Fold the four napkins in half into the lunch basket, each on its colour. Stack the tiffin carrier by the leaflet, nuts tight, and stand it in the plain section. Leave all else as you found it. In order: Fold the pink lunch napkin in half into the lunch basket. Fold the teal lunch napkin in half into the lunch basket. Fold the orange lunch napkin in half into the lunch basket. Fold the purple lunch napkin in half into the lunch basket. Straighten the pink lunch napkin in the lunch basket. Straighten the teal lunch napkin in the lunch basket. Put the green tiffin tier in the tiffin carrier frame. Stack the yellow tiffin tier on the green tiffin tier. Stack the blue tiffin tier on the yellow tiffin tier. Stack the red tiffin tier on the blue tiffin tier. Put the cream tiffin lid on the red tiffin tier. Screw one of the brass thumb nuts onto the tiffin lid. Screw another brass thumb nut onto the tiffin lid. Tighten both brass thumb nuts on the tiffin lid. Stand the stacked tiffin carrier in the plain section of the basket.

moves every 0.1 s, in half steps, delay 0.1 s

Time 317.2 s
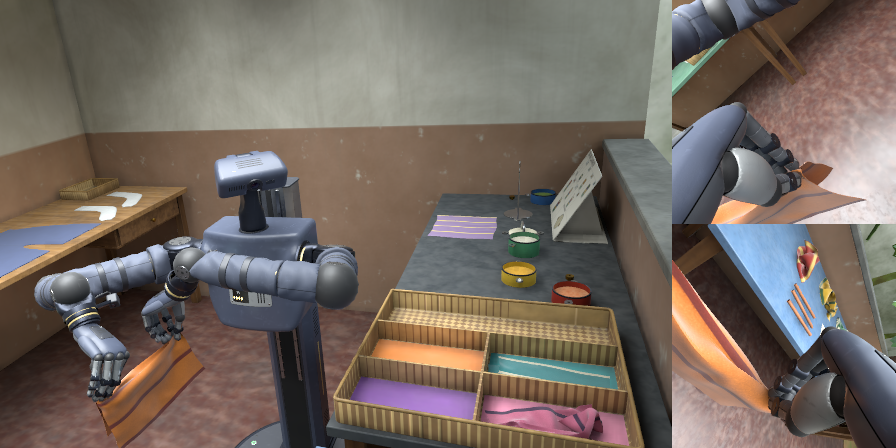C520 R371659469486591460593499463000t515535623i521542623m505545625r488547621l472549609e309642552 L389659520498600501593502462000t515467625i521453625m503453626r487453622l473451609e488619487

B500500522
R503500500 B500500529
R503500500 B500500536
B500500542
L503500500 B500500548
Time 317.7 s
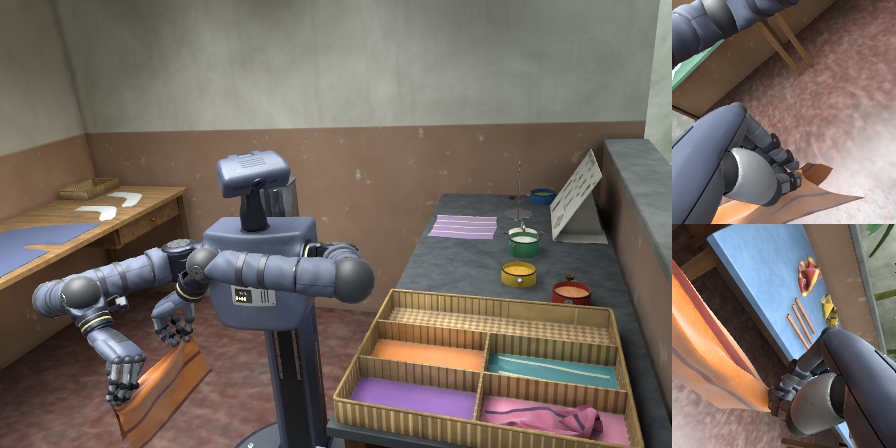C520 R384659464489591459596499472000t515535623i521542623m505544625r488547621l472549609e314642541 L396659516498600501596502471000t515467625i521453625m503453626r487453622l473451609e497619492

R503500500 B500500553
B500500559
B500500564
B500500568
B500500571
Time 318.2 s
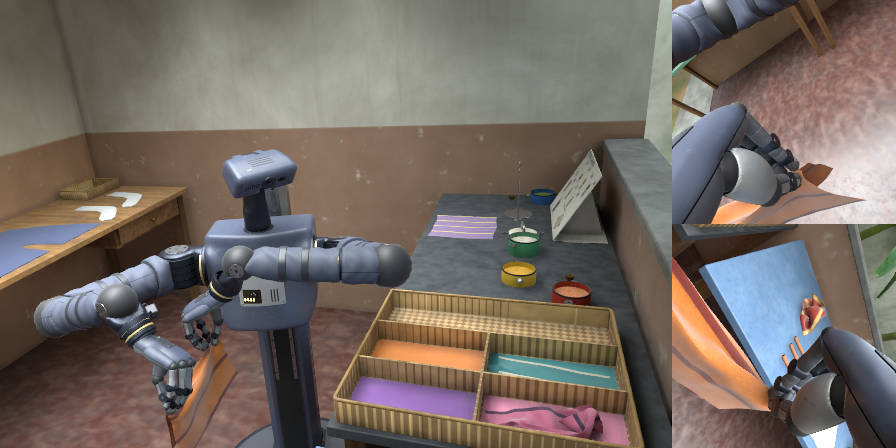C520 R413659456498591458600499492000t515535623i521542623m505544625r488547621l472549609e329642517 L415659510498600500600502491000t515467625i521453625m503453626r487453622l473451609e518619507

B500500575
R502498501 B500500578
R502498501500498500500 B500500581
B500500583
B500500585
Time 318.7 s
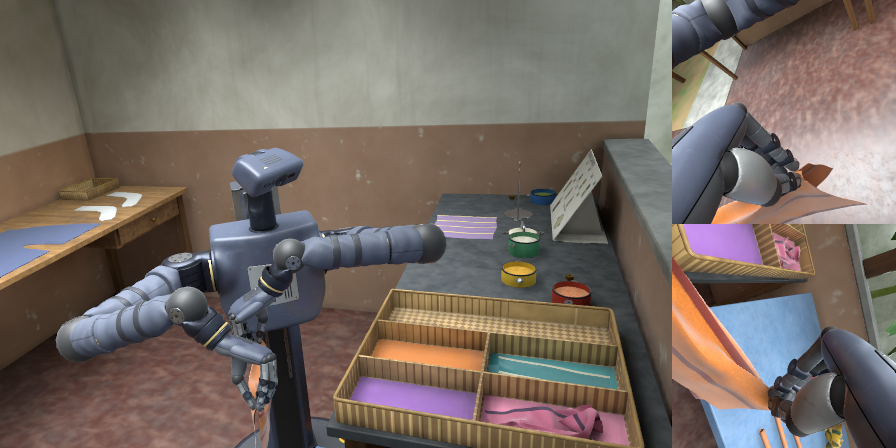C520 R454659455510591459598499521000t515535623i521542623m505545625r488547621l472549609e356642490 L440659507498600500598502519000t515467625i521453625m503453626r487453622l473451609e541619534

R502500501 B500500586
B500500586
B501500586
B501500585
B500500584
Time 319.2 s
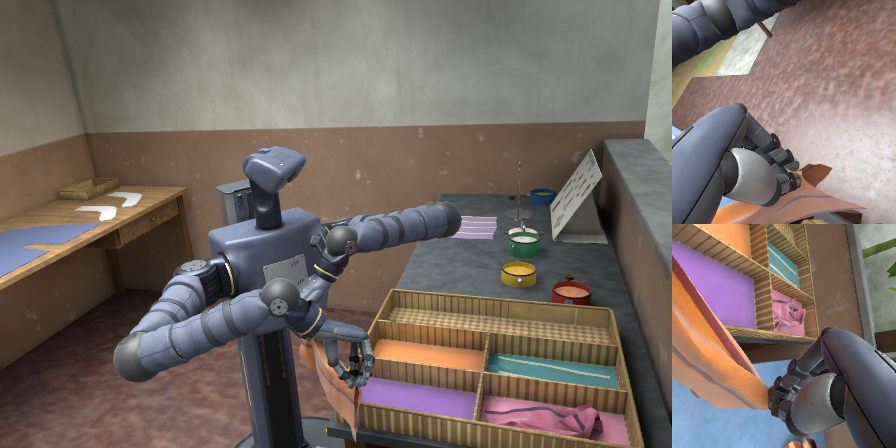C520 R499659468522591465586499551000t515535623i521542623m505545625r488547621l472549609e395642470 L469659513498600499587502549000t514467625i521453625m503453626r487453622l473451609e556619570

B500500582
B500500580
B500500577
R498500499 L500500500 B500500573
B500500569
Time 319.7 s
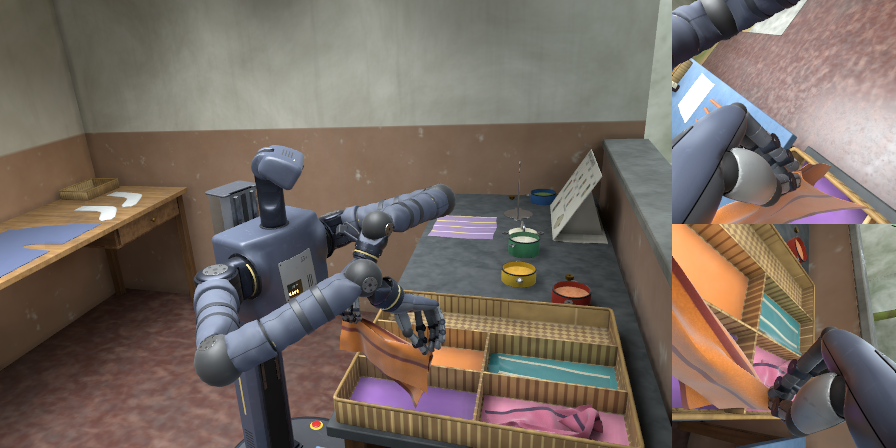C520 R535659493532591473567499575000t515535623i521542623m505545625r488547621l472549609e435642463 L493659527498600499568502573000t514467625i521453625m503453626r487453622l473451609e559619607

B500500565
B500500561
B500500556
B500500550
B500500544
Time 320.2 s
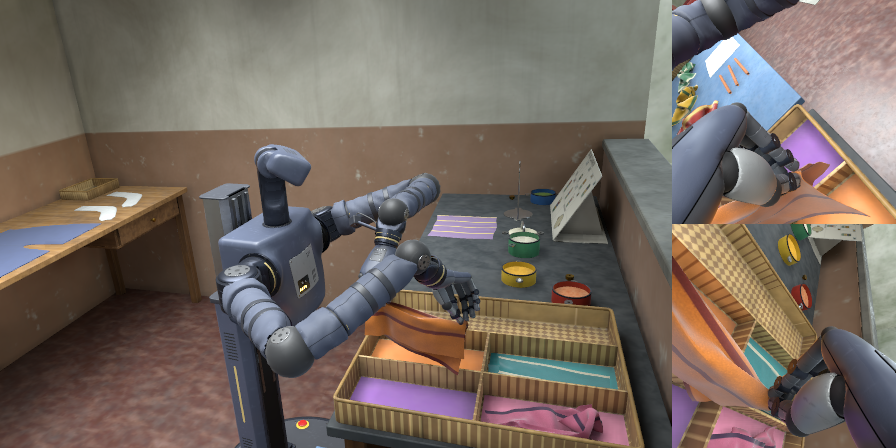C520 R558659519538591481547499588000t515535623i521542623m505545625r488547621l472549609e467642467 L509659543499600498549502587000t514467625i521453625m503453626r487453622l473451609e554619636

B500500539
R498500499 B501500533
L498500499 B501500526
R500500497500502500500 B500500519
B500500512
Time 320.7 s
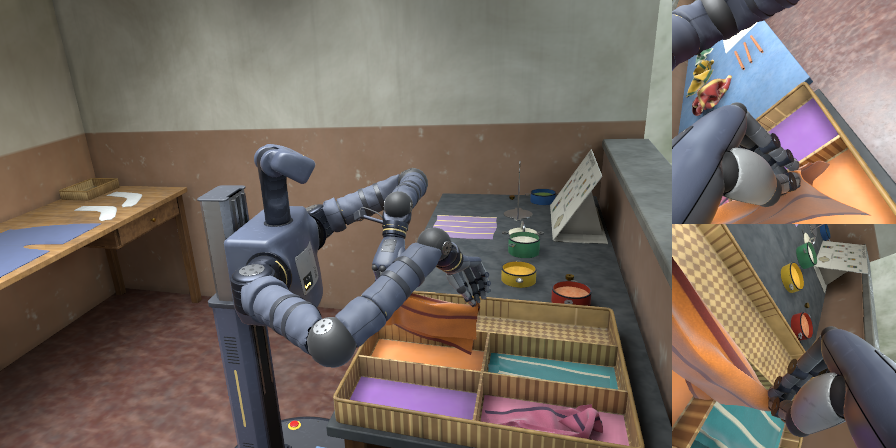C520 R567659536540591487534499594000t515535623i521542623m505545625r488547621l472549609e485642472 L516659553499600498536502593000t514467625i521453625m503453626r487453622l473451609e548619652

R497498498 B500500505
hold
hold
hold
hold
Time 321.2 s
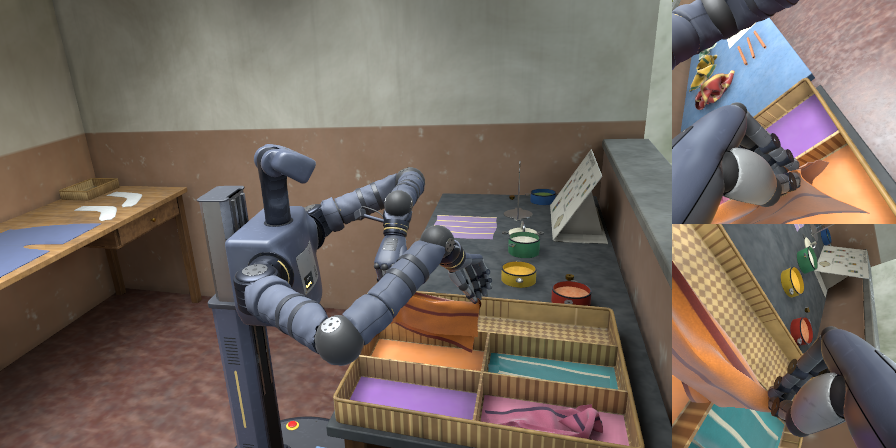C520 R569659539540591487533499594000t515535623i521542623m505545625r488547621l472549609e488642473 L517659555499600498534502594000t514467625i521453625m503453626r487453622l473451609e546619654

hold
hold
hold
hold
hold
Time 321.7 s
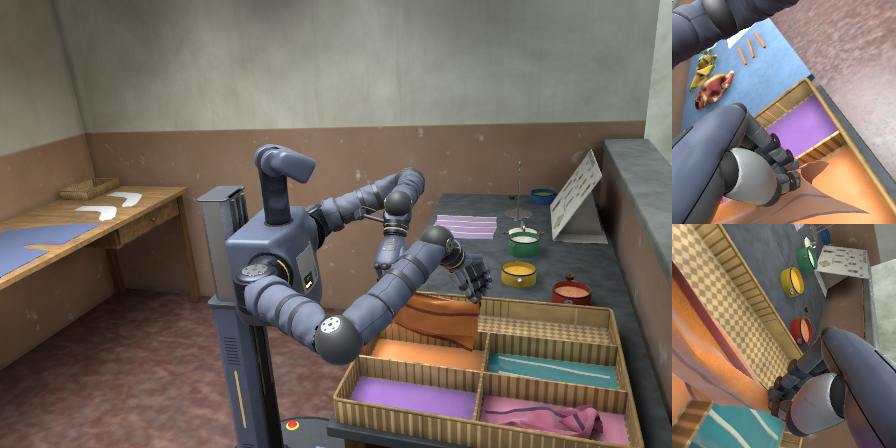C520 R568659539540591487533499594000t515535623i521542623m505545625r488547621l472549609e488642473 L517659555499600498534502594000t514467625i521453625m503453626r487453622l473451609e546619654

hold
hold
hold
hold
hold
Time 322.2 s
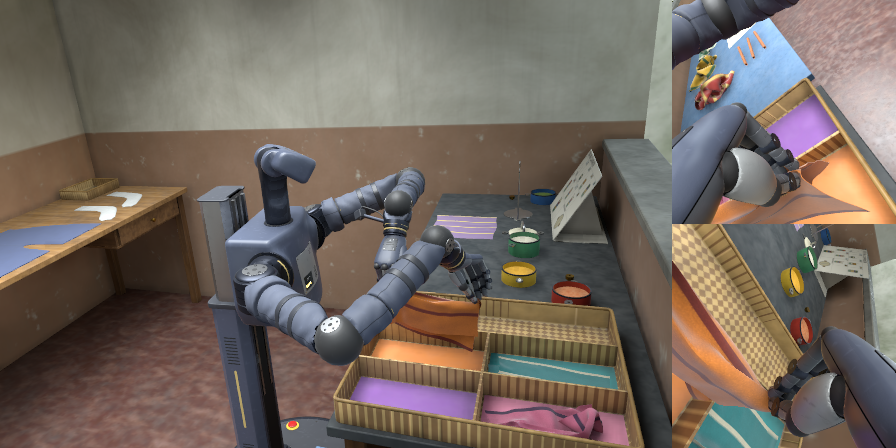C520 R568659539540591487533499594000t515535623i521542623m505545625r488547621l472549609e488642473 L517659555499600498534502594000t514467625i521453625m503453626r487453622l473451609e546619654

R494518498500500497500 L495516496
R489536494498498493500 L490532493
R490546490496498492500 L487538490500498500500
R492544491498500493500 L487536488
R488542493498500493500 L488536489
